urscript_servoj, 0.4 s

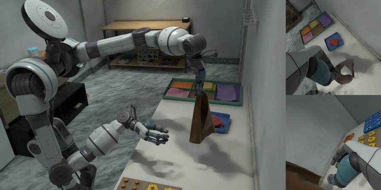R joints 23 12 -38 118 121 79 -36, 664 -89 210, 97 14 -21, 14 -99 0, 32, tips 21 32 153, 30 84 155, 6 84 155. L joints 116 13 -91 63 88 -105 130, 831 -20 427, -6 -40 -91, -14 -90 41, 0, tips 25 -55 151, 25 -70 155, 7 -56 152. Torso joints 530. Base. Camera 833 -1206 1024, -21 87 -45, 98 20 -7
servoj([0.3992, 0.2049, -0.6616, 2.0512, 2.1202, 1.3861, -0.6223]) # right
rq_move(187) # right
set_thumb([0.021, 0.032, 0.153]) # right
set_index([0.030, 0.084, 0.155]) # right
set_middle([0.006, 0.084, 0.155]) # right
servoj([2.0168, 0.2245, -1.5819, 1.0972, 1.5433, -1.8254, 2.2679]) # left
rq_move(255) # left
set_thumb([0.025, -0.055, 0.151]) # left
set_index([0.025, -0.070, 0.155]) # left
set_middle([0.007, -0.056, 0.152]) # left
set_torso([0.530])
set_base([0.000, 0.000, 0.0000])

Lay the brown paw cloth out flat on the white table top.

servoj([0.3878, 0.2860, -0.6330, 2.0954, 2.2258, 1.3010, -0.6360]) # right
set_thumb([0.021, 0.031, 0.153]) # right
servoj([2.0051, 0.2460, -1.5590, 1.1056, 1.5533, -1.8045, 2.1493]) # left
set_thumb([0.026, -0.078, 0.140]) # left
set_index([0.029, -0.046, 0.145]) # left
set_middle([0.007, -0.051, 0.149]) # left
